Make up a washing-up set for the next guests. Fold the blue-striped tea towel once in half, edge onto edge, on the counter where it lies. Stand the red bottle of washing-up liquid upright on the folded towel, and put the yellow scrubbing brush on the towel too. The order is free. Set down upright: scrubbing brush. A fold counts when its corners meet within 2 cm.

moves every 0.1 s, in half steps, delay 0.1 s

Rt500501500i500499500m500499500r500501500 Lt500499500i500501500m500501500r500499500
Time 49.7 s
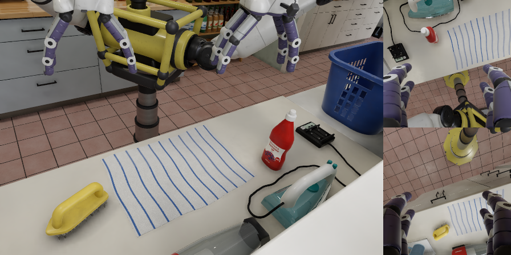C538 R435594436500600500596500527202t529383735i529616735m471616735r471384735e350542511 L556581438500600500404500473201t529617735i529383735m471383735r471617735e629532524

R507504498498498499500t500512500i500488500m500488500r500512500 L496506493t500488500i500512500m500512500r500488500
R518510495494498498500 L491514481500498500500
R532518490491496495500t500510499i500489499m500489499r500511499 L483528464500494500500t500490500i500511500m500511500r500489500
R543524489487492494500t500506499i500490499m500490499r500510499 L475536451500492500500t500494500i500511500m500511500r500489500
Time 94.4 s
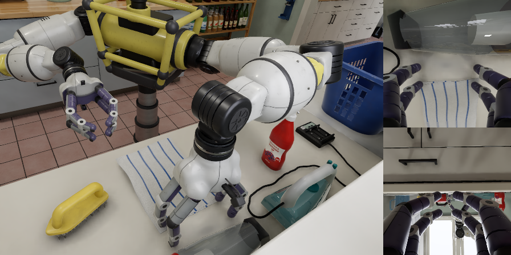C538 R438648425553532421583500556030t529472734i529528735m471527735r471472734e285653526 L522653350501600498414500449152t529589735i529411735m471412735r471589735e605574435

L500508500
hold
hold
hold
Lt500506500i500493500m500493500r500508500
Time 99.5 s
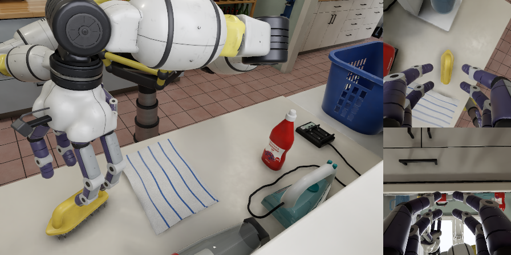C538 R438648425553532421583500556030t529472734i529528735m471527735r471472734e285653526 L447621348487599491417494556082t529555734i529446734m471446734r471554734e554560421

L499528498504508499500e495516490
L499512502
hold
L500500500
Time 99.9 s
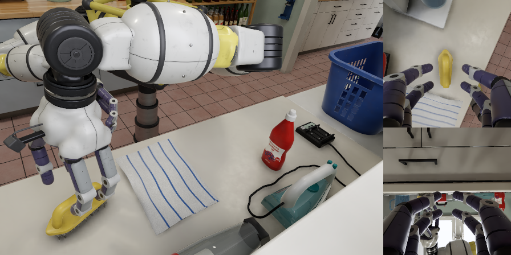C538 R438648425553532421583500556030t529472734i529528735m471527735r471472734e285653526 L446628348488599496422493562083t529555734i529446734m471446734r471555735e552563419

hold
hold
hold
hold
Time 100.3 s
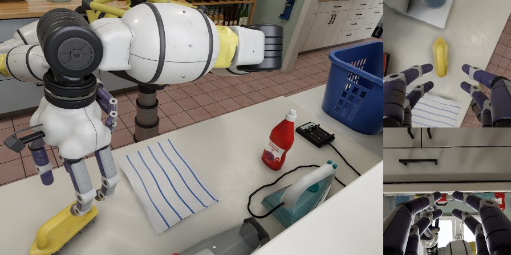C538 R438648425553532421583500556030t529472734i529528735m471527735r471472734e285653526 L446628348487599496421493561083t529555734i529446734m471446734r471555735e552563419

L497514482500498500500t500489501i500511501m500511501r500488500e491522489
L492528469e481552474
L492546469501498498500t500488500i500512500m500512500r500488500e486552477
L495548480500498500500t500487500i500513500m500513500r500487500
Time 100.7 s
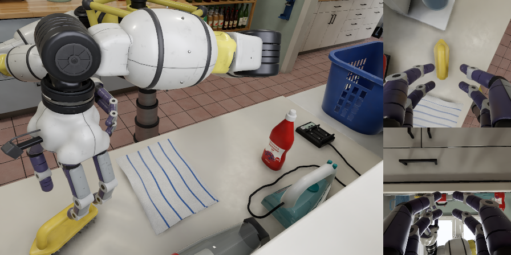C538 R438648425553532421583500556030t529472734i529528735m471527735r471472734e285653526 L445630345487599496421493561066t529546735i529454735m471453735r471547735e550568416

L498536493t500487500i500513500m500513500r500487500
L499524498t500487500i500512500m500513500r500487500e506498502
L500514500t500487500m500513500r500487500
Lt500489500i500498500m500513500r500487500
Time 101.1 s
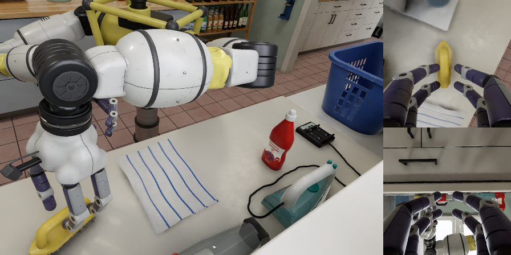C538 R438648425553532421583500556030t529472734i529528735m471527735r471472734e285653526 L445639342488599496420493560036t529530735i529468735m471468735r471532735e549572414

Lt500494500m500506500r500494500
L500500500t500499499i500503499m500502499r500498499
Lt500493496i500516496m500513494r500487494
Lt500485493i500526491m500524490r500477490
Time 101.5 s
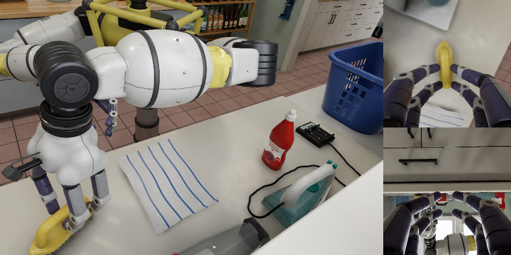C538 R438648425553532421583500556030t529472734i529528735m471527735r471472734e285653526 L444639342488599496420493560025t529521735i529470734m471476735r471524735e550572414

Lt500478491i500532487m500534485r500467485
Lt500476489i500535485m500537483r500464483
Lm500537482r500464483
Lm500536483
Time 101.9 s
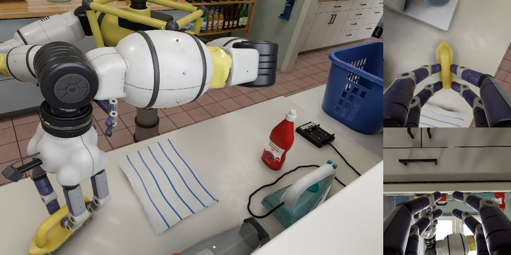C538 R438648425553532421583500556030t529472734i529528735m471527735r471472734e285653526 L444639342488599496420493560019t529519733i529474734m471477734r471522734e550572414

L500496500500498500500t500478490r500465484
L503478503500496500500i500534485r500466484
L506456508500492500500
L517438521500482500500e515468515
L527436537500472500500e532468518
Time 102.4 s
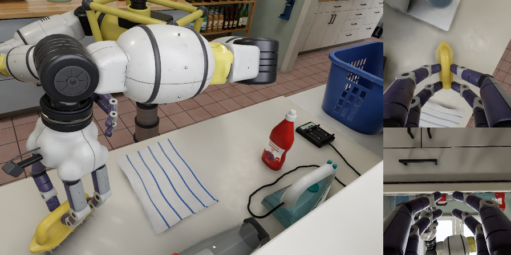C538 R438648425553532421583500556030t529472734i529528735m471527735r471472734e285653526 L446633343488599495417492556019t529519733i529474734m471477734r471522734e551567416

L538454548500468500500e552472521
L546476557500466500500e564478523
L547494561502466499500e566484523
L548498564504466499500e564488523
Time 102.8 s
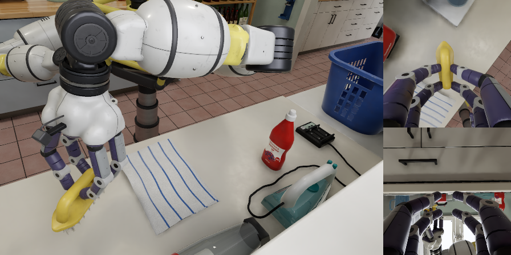C538 R438648425553532421583500556030t529472734i529528735m471527735r471472734e285653526 L453625353489599491407493536019t529519733i529474734m471477734r471522734e561563420

L548496564504468499500e562490524
L549498562504468499500e558494523
L549500562504466499500
L548498564504466499500
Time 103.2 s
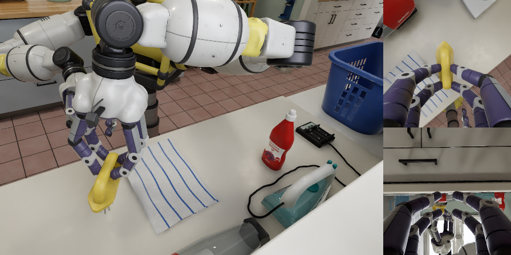C538 R438648425553532421583500556030t529472734i529528735m471527735r471472734e285653526 L463624367491599488401493510019t529519733i529474734m471477734r471522734e576560426

L548498564504468499500
L550500564504468499500e547498524
L549498562505468497500e542502520
L549500562505466497500
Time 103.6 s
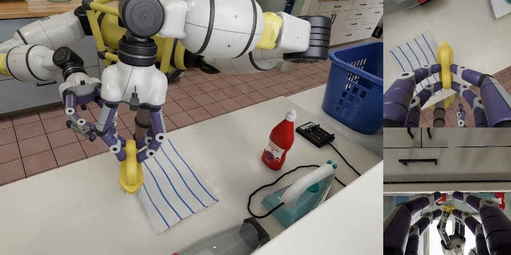C538 R438648425553532421583500556030t529472734i529528735m471527735r471472734e285653526 L474624381494599486402491485019t529519733i529474734m471477734r471522734e589559433

L547502561505466497500
L545508559505466497500
L539528551504468499500e533512514
L532548540504472499500e526520505
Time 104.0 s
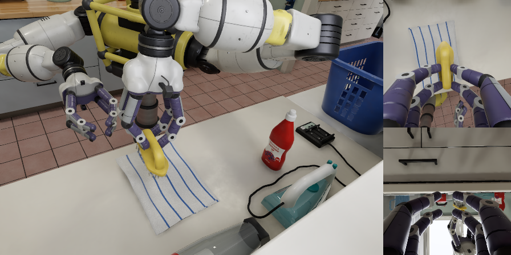C538 R438648425553532421583500556030t529472734i529528735m471527735r471472734e285653526 L485625394497599485409491458019t529519733i529474734m471477734r471522734e599558439

L517552521505482497500e511514499
L504544507505492497500e498510493
L500530500e496510491
L501522498
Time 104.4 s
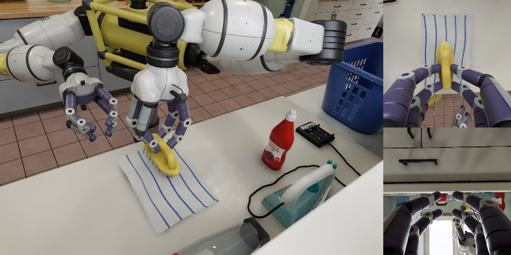C538 R438648425553532421583500556030t529472734i529528735m471527735r471472734e285653526 L489636400500599486417492445019t529519733i529474734m471477734r471522734e603562439

L500514500502500501500
L499510502
L500504500
hold
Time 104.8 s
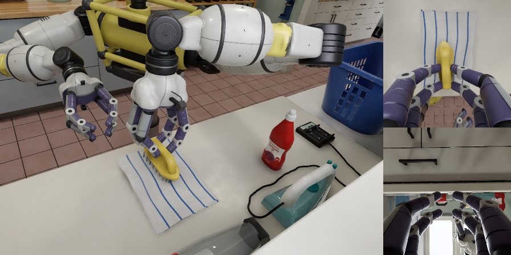C538 R438648425553532421583500556030t529472734i529528735m471527735r471472734e285653526 L489639400500599487417493445019t529519733i529474734m471477734r471522734e603563439

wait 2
Lt500483493i500526490m500527489r500474490
L500502500t500494498i500509497m500509497r500491497
Lt500501500i500499500m500499500r500501500
Lt500503500i500497500m500497500r500503500
Lt500505500i500495500m500496500r500504500
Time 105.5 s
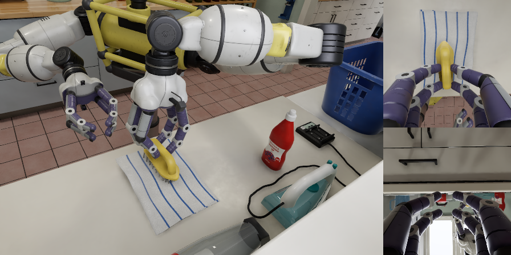C538 R438648425553532421583500556030t529472734i529528735m471527735r471472734e285653526 L489639400500599487417493445021t529520734i529472734m471476735r471524734e603563439

Lt500520500i500482500m500483500r500517500
Lt500532500i500472501m500473500r500528500
Lt500536500i500465501m500466500r500535500
Lt500535500i500464500m500464500r500536500
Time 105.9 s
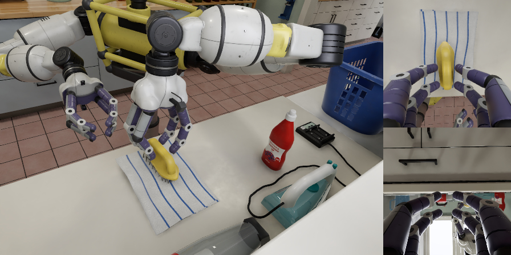C538 R438648425553532421583500556030t529472734i529528735m471527735r471472734e285653526 L489639400500599487417493445072t529548734i529450735m471455735r471546735e603563439

Lt500529501i500469500m500468500r500531500
Lt500518500i500484499
Lm500490499
hold
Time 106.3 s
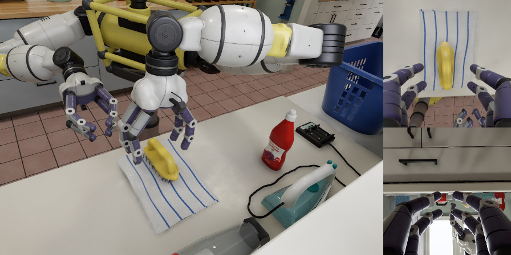C538 R438648425553532421583500556030t529472734i529528735m471527735r471472734e285653526 L489639400500599487417493445138t529581735i529417735m471420735r471579735e603563439

hold
Lr500501500
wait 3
L500496500
L500484500
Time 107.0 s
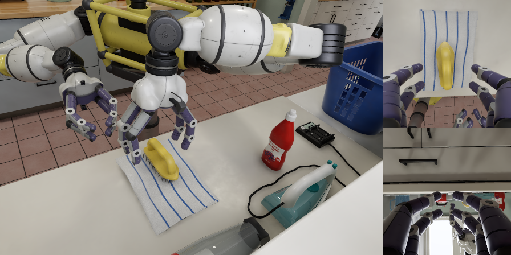C538 R438648425553532421583500556030t529472734i529528735m471527735r471472734e285653526 L489639400500599487417493445140t529582734i529417734m471417734r471582735e603563439

L500468500
L502450501
L508436500e499482510
L532426503502500499500e514490517
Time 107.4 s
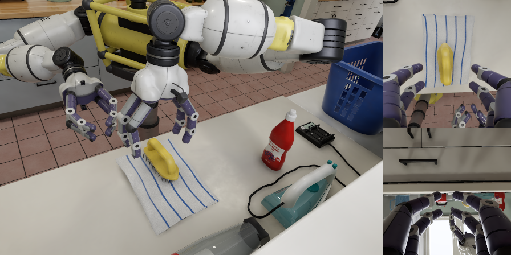C538 R438648425553532421583500556030t529472734i529528735m471527735r471472734e285653526 L490628400500599487417492445140t529582734i529417734m471417734r471582735e603560441

L557424506e530498525
L577432508504500499500e544510529
L590440507507500498500e548518528
L592450506507500496500e546520528
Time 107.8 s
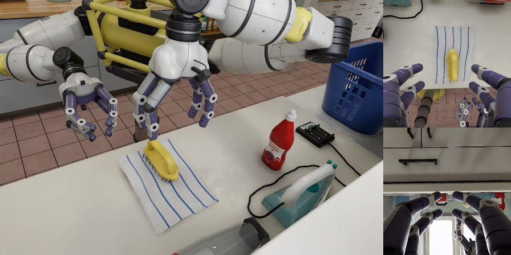C538 R438648425553532421583500556030t529472734i529528735m471527735r471472734e285653526 L503614401499599489417493445140t529583734i529417734m471417734r471582735e610561446

L594450506507500496500e540520526
L595448509508500494500e537520523
L590452507506500493500
L576460505506500493500
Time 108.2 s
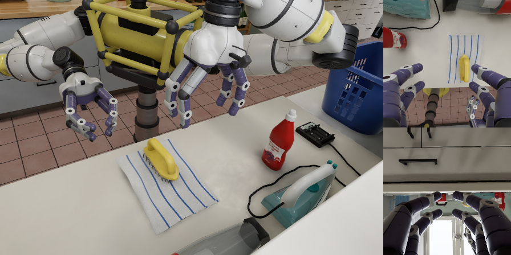C538 R438648425553532421583500556030t529472734i529528735m471527735r471472734e285653526 L523603403498600494416495446140t529582734i529417734m471417734r471582735e621567452

L559470505
L551472504504500495500e512484524
L553474505504500495500e514468539
L557474506504500495500e515462548
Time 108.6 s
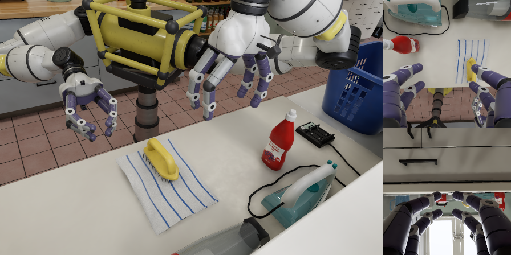C538 R438648425553532421583500556030t529472734i529528735m471527735r471472734e285653526 L536596405499600497416497446140t529583734i529417734m471417734r471582735e627569458

L559476505e518466553
L559478505501502496500e518468553
L564482508501502496500e521472556
L569486507501500496500e523476559
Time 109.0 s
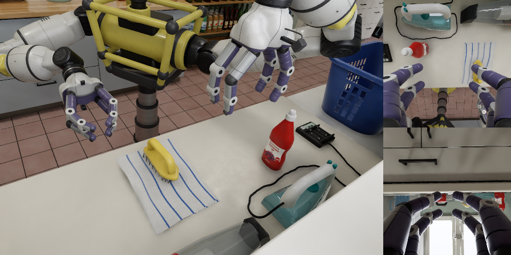C538 R438648425553532421583500556030t529472734i529528735m471527735r471472734e285653526 L549591406500600499415499447140t529583734i529417734m471417734r471582735e631563469

L573490507e522480561
L577492508e523484563
L583496509499502496500e525488564
L589506509e528498562
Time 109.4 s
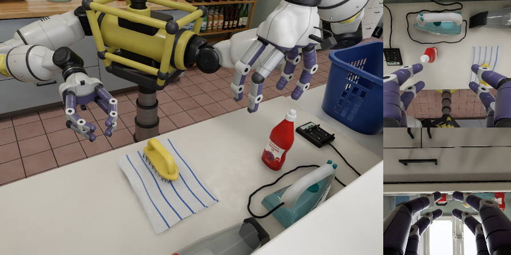C538 R438648425553532421583500556030t529472734i529528735m471527735r471472734e285653526 L566589408499600500415500448140t529583734i529417734m471417734r471582735e637560482

L591518508499502496500e530508561
L581538507e528510560
L557568506e523502563
L532584503e513486564
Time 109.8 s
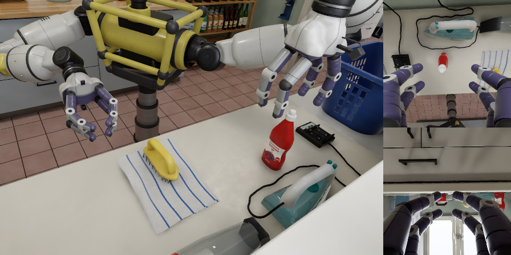C538 R438648425553532422583500556030t529472734i529528735m471527735r471472734e285653526 L584595410499600500414499449140t529582734i529417734m471417734r471582735e644563494

L514580502499500496500e499466560
L501560502e490462547
L499542502e492472533
R500500500 L500526500e496484522
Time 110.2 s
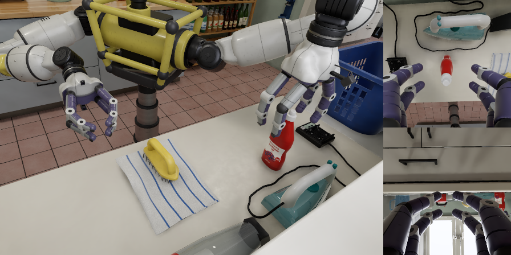C538 R438648425553532421583500556030t529472734i529528735m471527735r471472734e285653526 L586611410501600501414501449140t529583734i529417734m471417734r471582735e645559506

L500510500
L498502499498502499500
hold
L501502498
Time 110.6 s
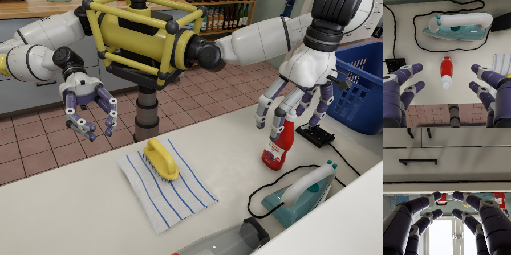C538 R438648425553532421583500556030t529472734i529528735m471527735r471472734e285653526 L586613410501600500413501450140t529583734i529417734m471417734r471582735e645557508

L500514500t500489500i500511500m500511500r500490500
L499538502500498500500t500488500i500513500m500512500r500489500
L499560502t500490500i500513500m500512500r500489500
L499564502t500496500i500512500m500512500r500488500
